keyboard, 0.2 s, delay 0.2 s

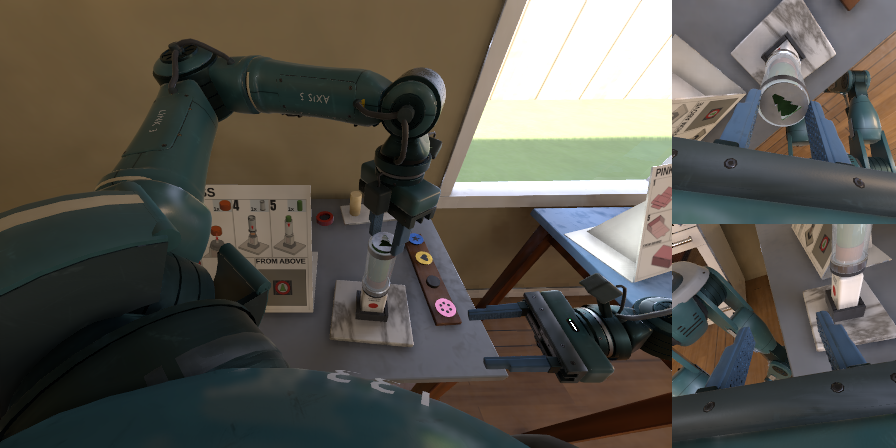R 231 376 154, -93 35 9, 9 0 100, 62. L 84 285 280, 0 100 0, 53 0 -85, 45. Base. Head 43 42. Camera 538, 0 67 74, 100 0 0

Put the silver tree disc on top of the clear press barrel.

L> f1 z14
